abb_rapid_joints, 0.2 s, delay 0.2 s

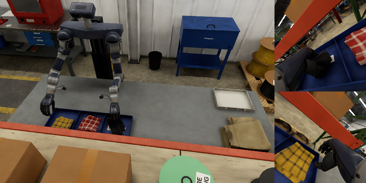R joints 32 44 -55 89 10 -65 31, 642 -166 134, 31 0 -95, 95 0 31, 40, tips 15 19 125, 21 74 126, 4 74 126, -13 75 122, -27 77 110. L joints 25 13 -18 93 -2 -47 7, 589 294 43, 36 8 -93, -91 -20 -37, 5, tips 16 -41 122, 21 -61 125, 4 -60 125, -12 -55 122, -28 -57 109. Torso joints 590. Base. Camera 1393 618 1183, -71 -12 -70, -15 99 -2
T_ROB_R: MoveAbsJ [31.8,44.0,-54.9,88.9,10.5,-64.6,31.4], vmax, fine, tool0;
T_ROB_R: g_MoveTo 39.9;
T_ROB_R: Set_thumb [15.0,19.4,124.8];
T_ROB_R: Set_index [20.9,74.2,125.6];
T_ROB_R: Set_middle [3.8,74.3,125.7];
T_ROB_R: Set_ring [-12.7,75.2,122.1];
T_ROB_R: Set_little [-27.5,76.9,109.6];
T_ROB_L: MoveAbsJ [25.5,13.4,-18.1,92.8,-2.3,-46.8,7.4], vmax, fine, tool0;
T_ROB_L: g_MoveTo 4.9;
T_ROB_L: Set_thumb [15.8,-40.6,122.3];
T_ROB_L: Set_index [20.7,-61.1,125.2];
T_ROB_L: Set_middle [4.3,-59.8,125.4];
T_ROB_L: Set_ring [-12.4,-55.1,121.8];
T_ROB_L: Set_little [-27.9,-56.8,109.3];
Set_torso [590.4];
Set_base [0.0,0.0,0.0];

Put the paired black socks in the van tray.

T_ROB_R: g_MoveTo 40.1;
T_ROB_R: Set_thumb [15.1,19.1,124.8];
T_ROB_R: Set_little [-27.5,77.1,109.6];
T_ROB_L: MoveAbsJ [24.8,15.5,-18.0,91.4,-2.3,-51.3,8.3], vmax, fine, tool0;
T_ROB_L: g_MoveTo 0.0;
T_ROB_L: Set_thumb [17.6,-55.4,116.3];
T_ROB_L: Set_index [20.4,-49.0,121.0];
T_ROB_L: Set_middle [4.6,-54.7,123.1];
T_ROB_L: Set_ring [-13.0,-55.2,121.2];
T_ROB_L: Set_little [-27.8,-57.5,109.3];
Set_base [0.1,0.0,0.0];
